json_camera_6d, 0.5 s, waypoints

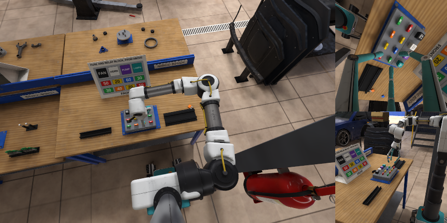R -166 37 1061, -5 19 98, -19 -96 18, 53, tips 0 -34 199, 28 17 200, -28 17 200. Base. Camera 1136, 0 -41 -91
{"arm": {"position": [-0.166, 0.037, 1.061], "rotation": [-0.980, 0.179, -0.084, -0.192, -0.965, 0.181], "gripper": 0.053, "thumb": [0.000, -0.034, 0.199], "index": [0.028, 0.017, 0.200], "middle": [-0.028, 0.017, 0.200]}, "base": [0.000, 0.000, 0.000]}

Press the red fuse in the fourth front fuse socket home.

{"arm": {"position": [-0.212, 0.030, 1.065], "rotation": [-0.980, 0.178, -0.089, -0.181, -0.983, 0.031], "gripper": 0.117, "thumb": [0.000, -0.066, 0.199], "index": [0.057, 0.034, 0.199], "middle": [-0.058, 0.034, 0.199]}, "base": [0.000, 0.000, 0.000]}
